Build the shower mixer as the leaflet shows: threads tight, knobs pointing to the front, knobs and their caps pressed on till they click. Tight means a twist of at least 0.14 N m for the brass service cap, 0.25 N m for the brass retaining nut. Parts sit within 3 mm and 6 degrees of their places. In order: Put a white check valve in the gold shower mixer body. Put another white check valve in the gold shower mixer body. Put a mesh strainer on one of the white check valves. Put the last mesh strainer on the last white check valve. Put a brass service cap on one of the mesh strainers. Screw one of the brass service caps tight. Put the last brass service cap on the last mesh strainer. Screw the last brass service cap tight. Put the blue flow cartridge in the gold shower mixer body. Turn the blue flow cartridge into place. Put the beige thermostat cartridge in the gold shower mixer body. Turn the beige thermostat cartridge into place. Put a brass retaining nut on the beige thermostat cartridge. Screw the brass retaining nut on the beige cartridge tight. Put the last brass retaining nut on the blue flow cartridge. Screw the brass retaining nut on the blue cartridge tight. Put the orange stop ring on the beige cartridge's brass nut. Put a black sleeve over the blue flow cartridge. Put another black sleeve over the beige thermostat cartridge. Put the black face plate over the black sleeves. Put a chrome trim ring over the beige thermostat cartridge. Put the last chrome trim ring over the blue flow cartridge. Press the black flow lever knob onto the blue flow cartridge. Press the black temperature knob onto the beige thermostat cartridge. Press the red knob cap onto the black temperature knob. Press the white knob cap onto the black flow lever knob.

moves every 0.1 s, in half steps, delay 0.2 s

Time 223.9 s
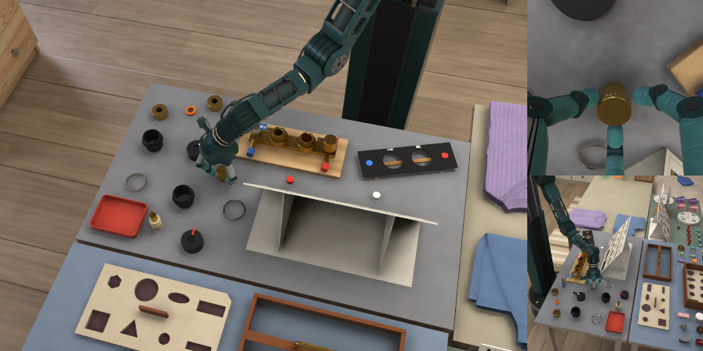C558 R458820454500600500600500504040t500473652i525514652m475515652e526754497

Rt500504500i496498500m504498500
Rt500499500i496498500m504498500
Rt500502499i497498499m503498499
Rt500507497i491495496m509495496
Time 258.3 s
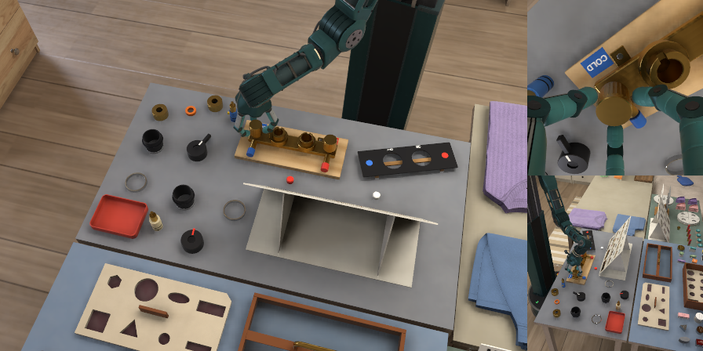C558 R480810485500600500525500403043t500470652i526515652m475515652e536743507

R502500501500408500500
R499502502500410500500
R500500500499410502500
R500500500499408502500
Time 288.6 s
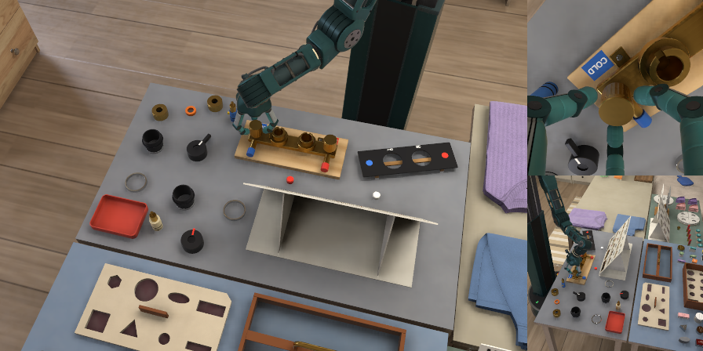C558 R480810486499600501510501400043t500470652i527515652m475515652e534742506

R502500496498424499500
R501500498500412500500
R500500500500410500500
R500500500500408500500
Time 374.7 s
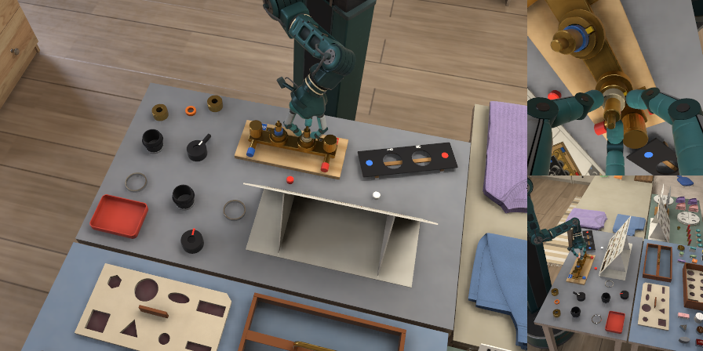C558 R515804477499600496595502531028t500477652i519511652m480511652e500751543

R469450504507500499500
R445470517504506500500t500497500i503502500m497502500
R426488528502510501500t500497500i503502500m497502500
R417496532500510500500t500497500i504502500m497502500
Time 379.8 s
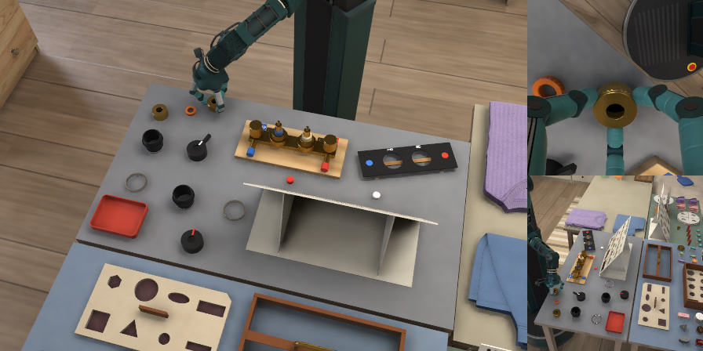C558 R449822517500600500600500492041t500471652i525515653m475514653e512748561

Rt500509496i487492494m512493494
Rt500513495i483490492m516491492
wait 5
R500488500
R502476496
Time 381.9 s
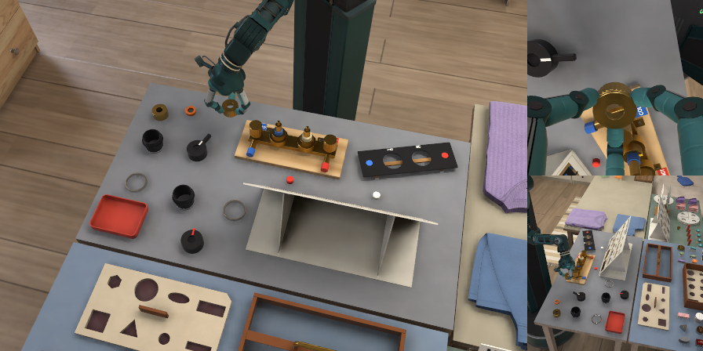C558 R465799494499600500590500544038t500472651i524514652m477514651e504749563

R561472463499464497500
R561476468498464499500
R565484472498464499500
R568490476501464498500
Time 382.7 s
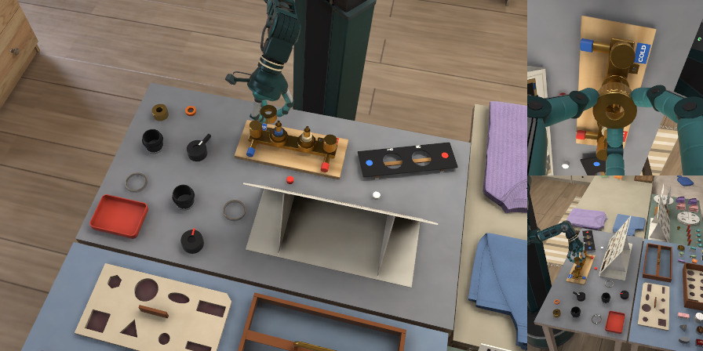C558 R491790481499600500555500583038t500472651i524514652m477514651e497750559

R572502482499464497500
R569504483500464500500
R555518487500466500500
R538532492501470498500i485490493m514491494
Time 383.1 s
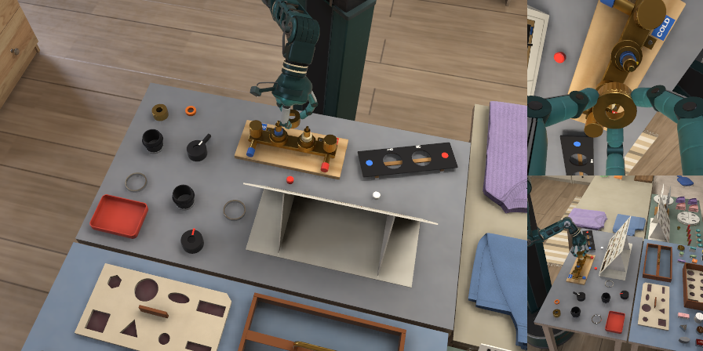C558 R506791477500600500532500595038t500472651i524514652m477514651e495750555

R518534496499478497500i485490493m514491494
R505528498499488497500i485490493m514491494
R499516502i485490493m514491494
R499506502500498500500i485490493m514491494
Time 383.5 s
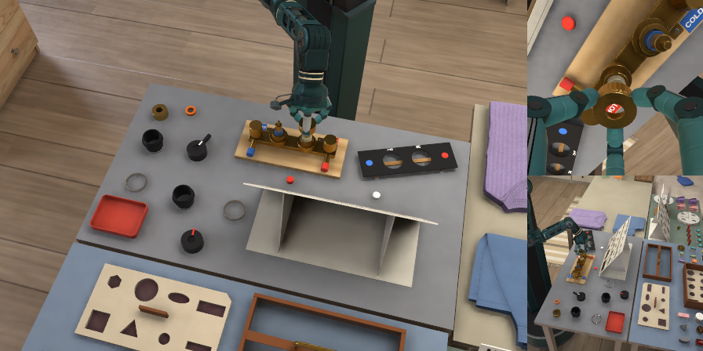C558 R515796475500600500511500599038t500472651i524514652m477514651e495751554

Ri485490493m514491494
Ri485490493m514491494
R500500500i485490493m514490494
R501502503i485490493m514490494
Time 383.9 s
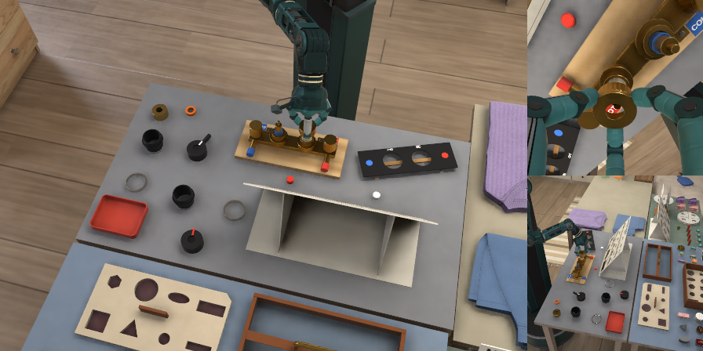C558 R515798475500600500508500600038t500472651i524514652m477514651e495750554

R500506504i485490493m514490494
R500510504i485489493m514490494
R499510502i485489493m514490494
R500510500i485489493m514490494
R498510499i485489493m514490494
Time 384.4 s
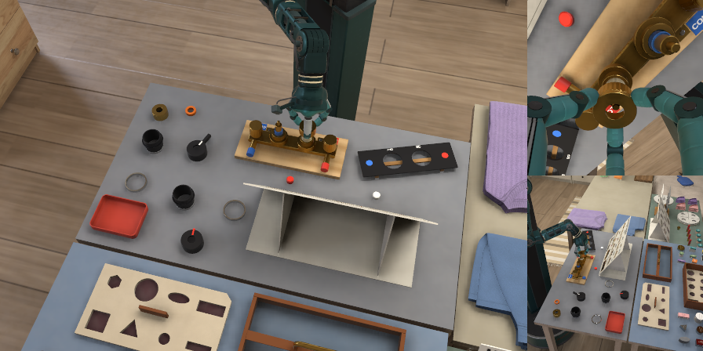C558 R515800476500600500508500600038t500472651i524514652m477514652e495750555

R498512499i485489493m514490494
R500512500i485489493m514490494
R500508500i485489493m514490493
R500504500i486489493m514490493
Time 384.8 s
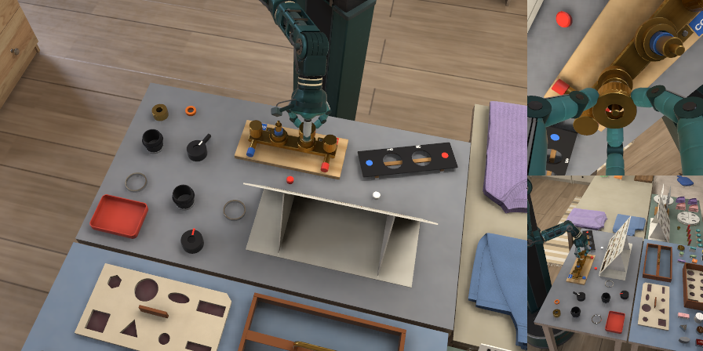C558 R515802476500600501508499600038t500472651i524514652m477514652e494750555

Ri486489493m514490493
Ri486489493m514490494
Ri486489493m514490494
R502500501i486489493m513490494
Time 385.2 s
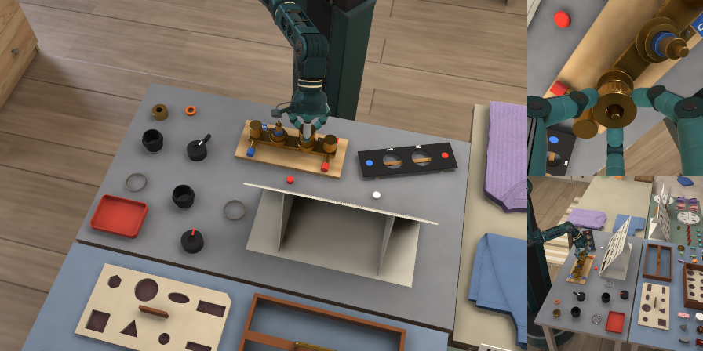C558 R515803476500600500508500600038t500472651i524514652m477514652e494750555

R501502503i486489493m514490493
R498504504i486489493m514490493
R499506502i486489493m514490493
R500508500i486489493m513490494
R500508500i486489493m513490494
R500508500i486489493m513490494
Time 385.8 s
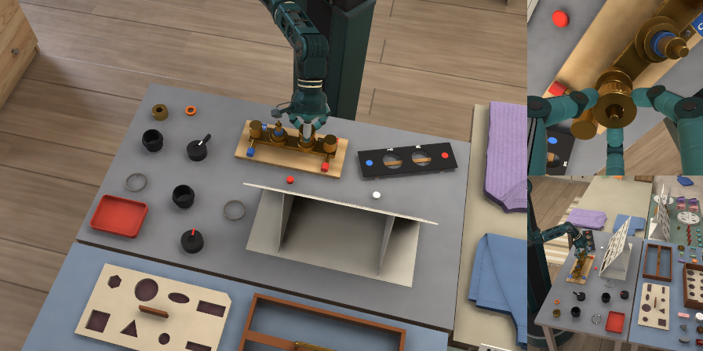C558 R515804476500600500509500600038t500472651i524514652m477513652e494750556

R499508502i486489493m513490493
R499508502i486489493m513490493
R500508500i486489493m513490493
R500508500i486489493m513490494
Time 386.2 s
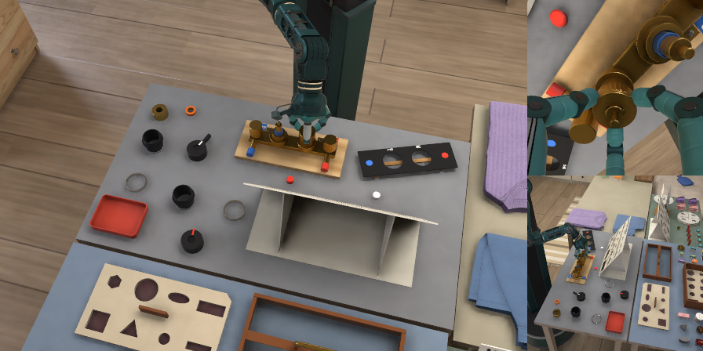C558 R515806476500600500508500600038t500472651i524514652m477513652e494750556

R501508498i486489493m513490494
R500508500i486489493m513489494
R500508500i486489493m513489494
R501506503i486489493m513489494
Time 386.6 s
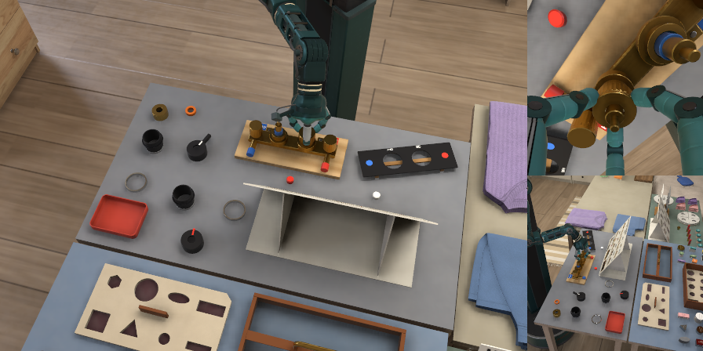C558 R515807476500600500508500600038t500472651i524514652m477513651e494750556

R500500500i486488493m513489494
R500500500i486489493m513489494
Ri486489493m513489493
Ri486488493m513489493
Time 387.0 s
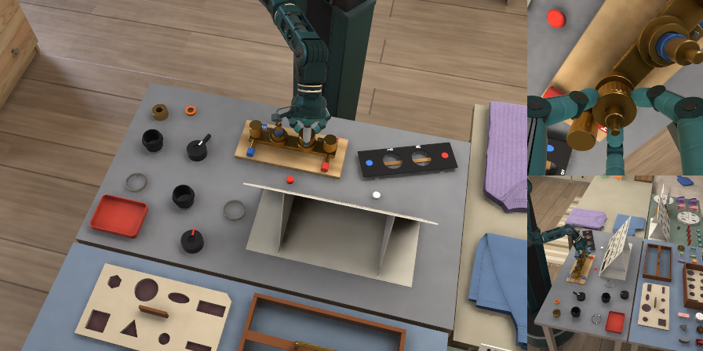C558 R515808476500600500508500600038t500472651i523514652m477514652e494750556

Ri486488493m513489493
Ri486488493m513489494
Ri486488493m513489494
R500500500500516500500i486488493m513489493
R501500503500534500500i486488493m513489493
R499500502500546500500i486488493m513489493
R499500502500548500500i486488493m513489494
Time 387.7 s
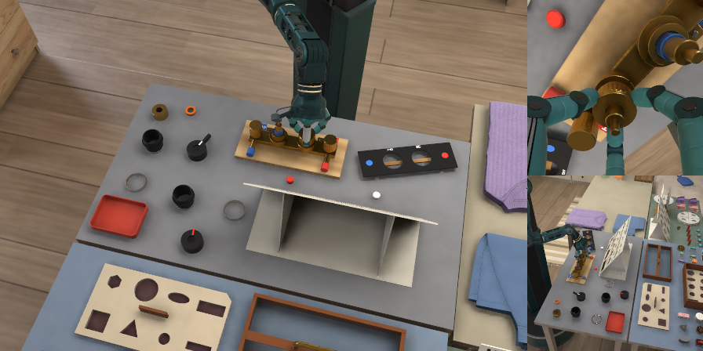C558 R515808476500600500512500599038t500472651i523514652m477514652e494750556

R499500502500550500500i487488493m513489494
R499500502500550500500i487488493m513489493
R499500502502548501500i487488493m513489493
R499500502502548501500i487488493m513488493
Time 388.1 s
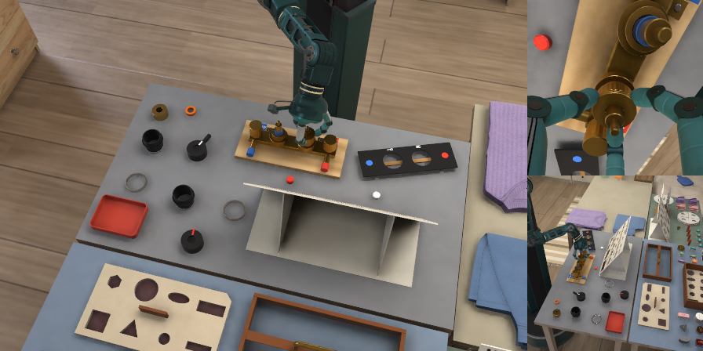C558 R515808476500600500544500590038t500472651i523513652m477514652e495751552

R499500502502548501500i487488494m513488494
R500500500500548500500i487488494m513488494
R500500500500548500500i487488494m513488494
R499500502500548500500i487488493m513488493
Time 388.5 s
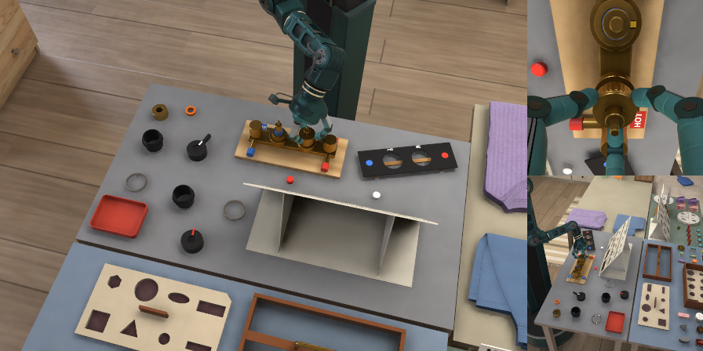C558 R515808476500600500573500569038t500472651i523513652m476514652e497751547

R499500502502548501500i487488493m513488493
R499500502502548501500t500512496i487488493m513488493
R499500502502548501500i487488494m513488493
R499500502500548500500i487488494m513488493
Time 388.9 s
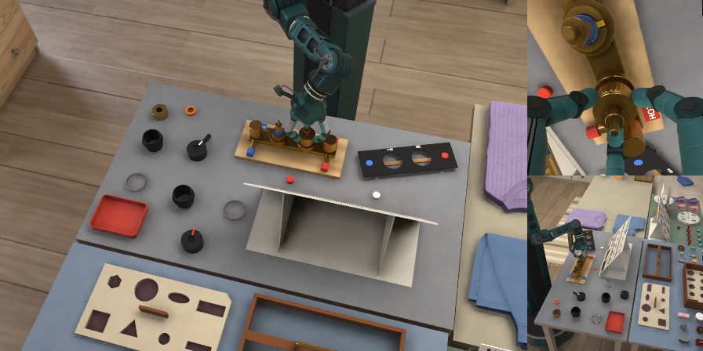C558 R515808476500600500592500540038t500472651i523513652m476514652e500751542

R499500502500532500500i487488494m513488494
Ri487488493m513488493
R499500502503502499500i487488493m513488493
Ri487488493m513488493
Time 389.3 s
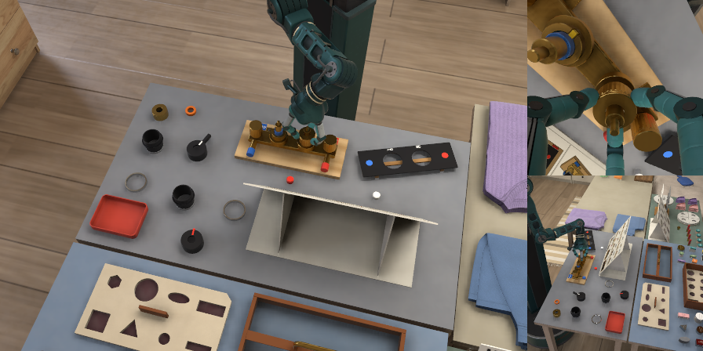C558 R515808476500600500599500510038t500472652i523513652m476514652e503750537

R499500502500500500500t500510497i489490495m511490495
Rt500504499i495496498m505496498
Rt500499500i501500500m499500500
Rt500499500
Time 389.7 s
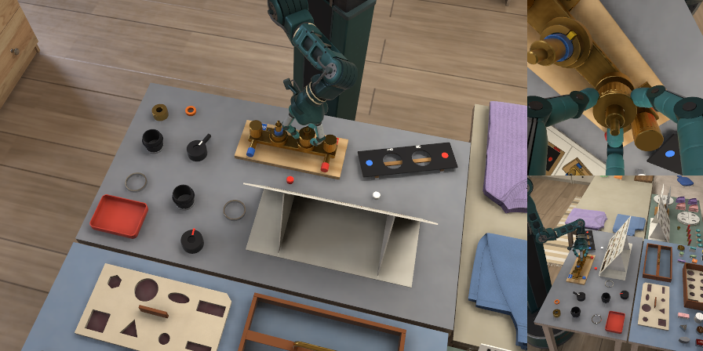C558 R515808476500600500600500509038t500472652i523514652m476514652e503750536

Rt500498500i501501500m499501500
Rt500498500i502501500m499501500
hold
hold
hold
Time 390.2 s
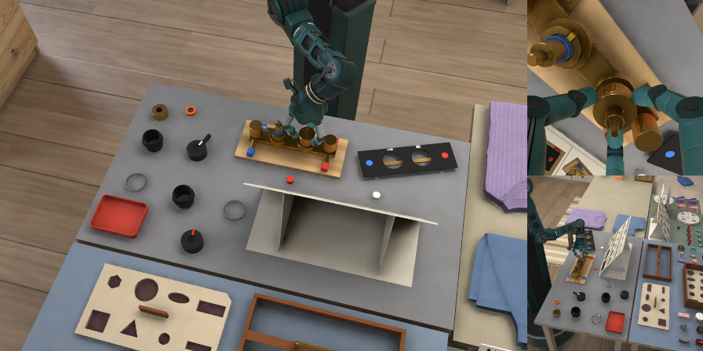C558 R515808476500600500600500509044t500470652i526515652m473515652e503750537

R501500498500486500500
R501500498500470500500
R500500500500450500500i501501500m499500500
R500498500498434499500t500499500i502501500m499501500
R499498502498424499500
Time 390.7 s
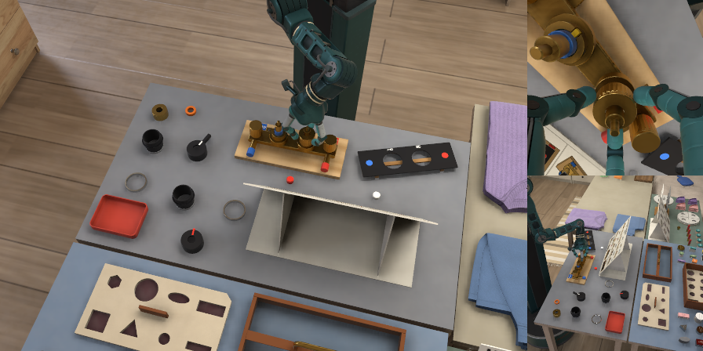C558 R515808476500600500598500519045t500469652i526515652m473516652e502750538

R499500502498424499500t500499500
R500500500500448500500t500499500
hold
Rm499500500
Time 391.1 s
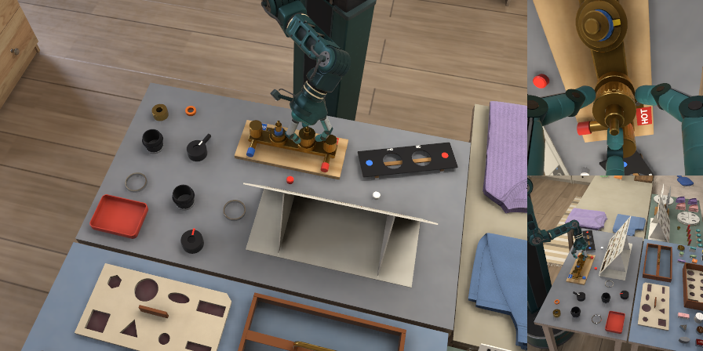C558 R515808476500600500577500564048t500468652i528516652m472516652e498751546

R500500500498500499500
R500500500
hold
R500500500500498500500
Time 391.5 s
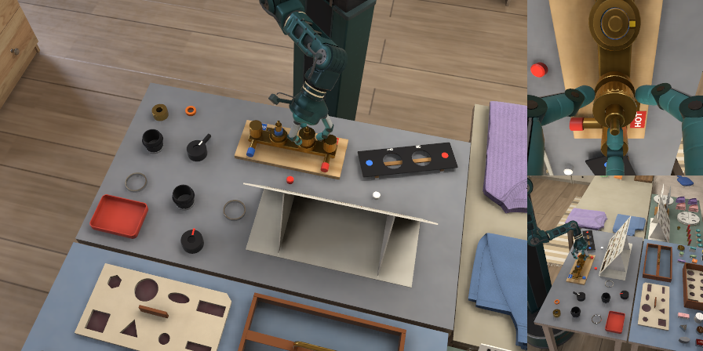C558 R515808476500600500570500571049t500467652i528516652m472516652e497751547

R500500500500476500500
R500500500500446500500
R499502502500428500500
R499500502500422500500
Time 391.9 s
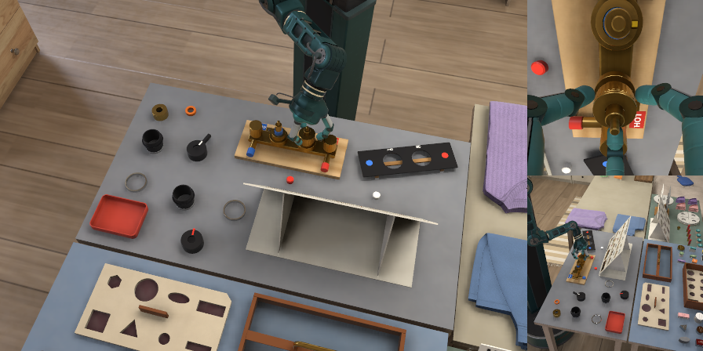C558 R515808476500600500565500576049t500467652i528516652m471516652e497751548

R499500502500422500500
R500498500500424500500
R498500499498448499500
R499500497498478499500
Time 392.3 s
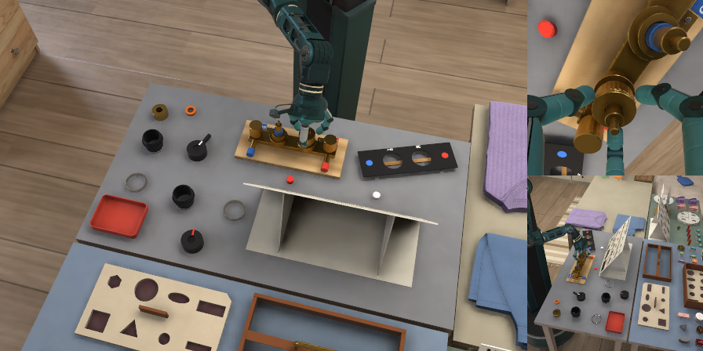C558 R515808477500600501517499598049t500467652i528516652m471517652e494750555

R500500500
Rt500501500i499499500m501499500
R499500502500500500500t500504500i496498500m504498500
hold
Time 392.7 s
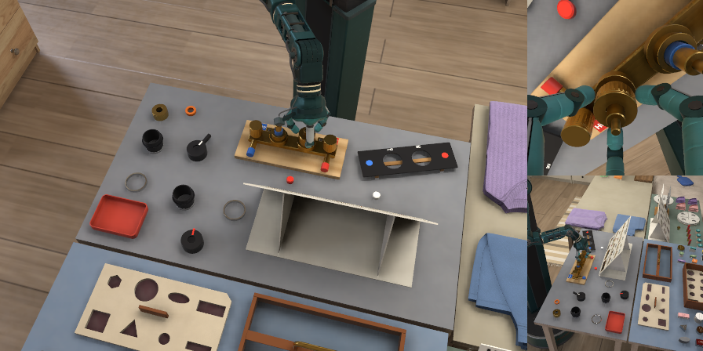C558 R515808476500600500494500600049t500467652i528516652m471517652e494750557

Rt500504500i496498500m504498500
Rt500499500i496498500m504498500
Ri501500500m504498500
Rt500501500i498499500m501499500
R500500500500518500500t500507498i492495497m507496497
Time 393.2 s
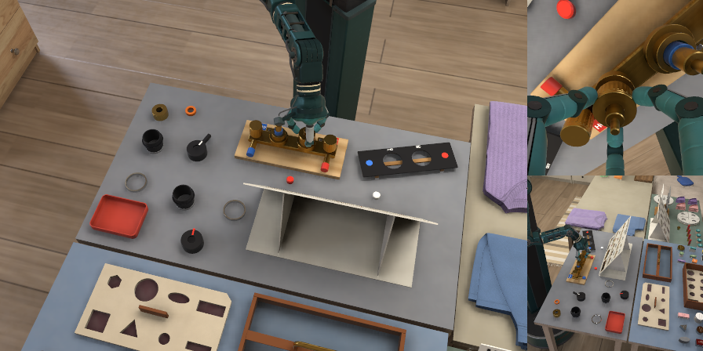C558 R515808476500600500494500600042t500470652i525514653m476514652e494750557

R500500500500538500500t500513496i485491494m513492494
R500500500500552500500t500514495i483490492m516491492
R500500500500554500500
R500498500500554500500
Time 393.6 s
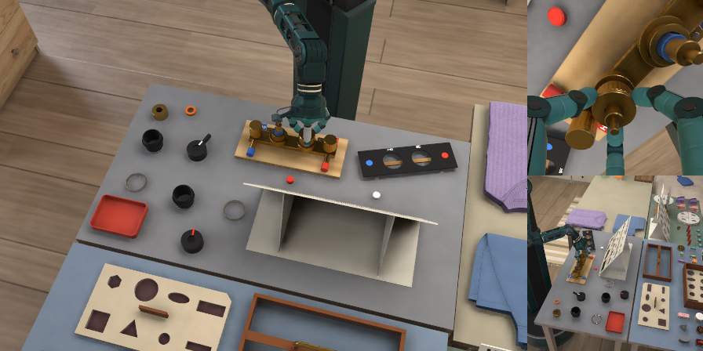C558 R515808476500600500511500599039t500471652i524514652m477513652e494750556

R500498500500554500500
R500498500500556500500
R500500500502556501500
R500500500502554501500
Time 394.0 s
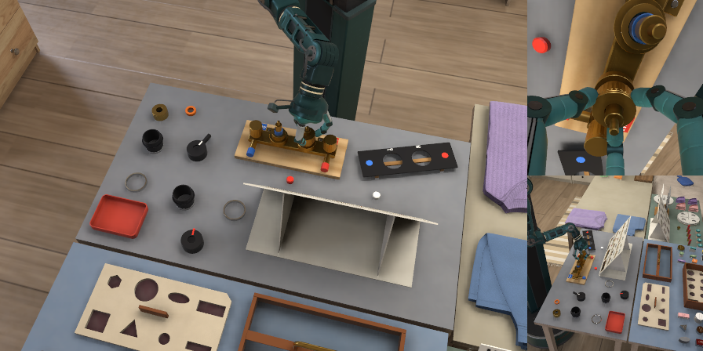C558 R515808476500600499548500587038t500471652i523514652m477513652e495751552

R499498502500554500500
R499498502500554500500
R497500501502554501500
R497500501502554501500
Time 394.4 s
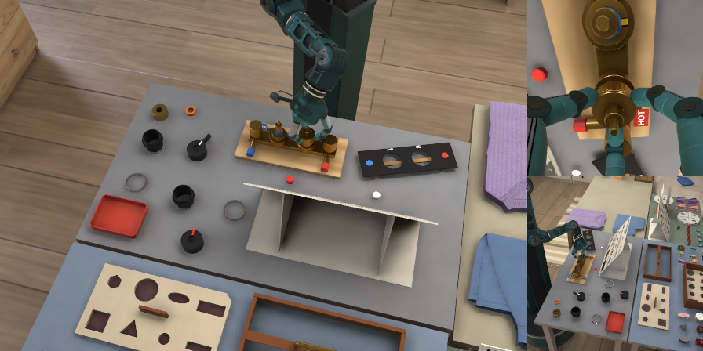C558 R515808476500600499579500562038t500471652i523513652m477513652e498751547

R497498501500554500500
R499498502500554500500
R499498502503554499500
R499498502503538499500
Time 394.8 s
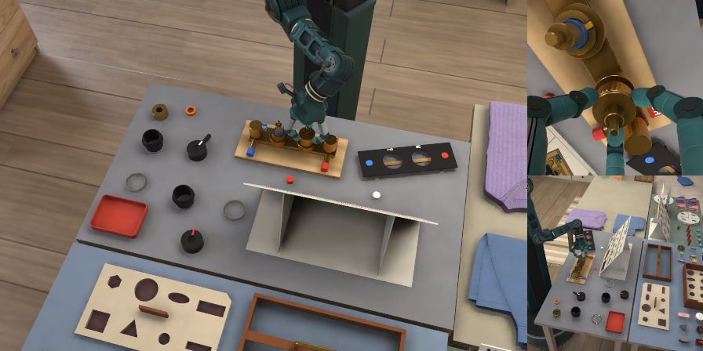C558 R515808476500600499596500527038t500472652i523513652m477513652e501751541

hold
hold
Rt500511496i486493494m513492494
Rt500505499i494497498m506497498
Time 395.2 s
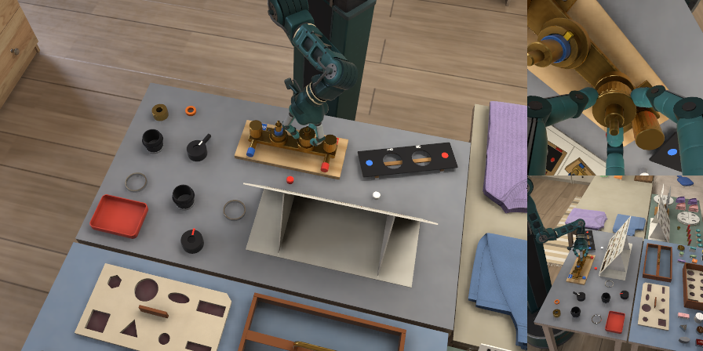C558 R515808476500600500600500506038t500472652i523513652m477513652e503750536

Rt500499500i501500500m499500500
Rt500499500
Rt500498500i501501500m499501500
R499500502t500498500i502501500m499501500
Rt500498500
hold
Rm500500499
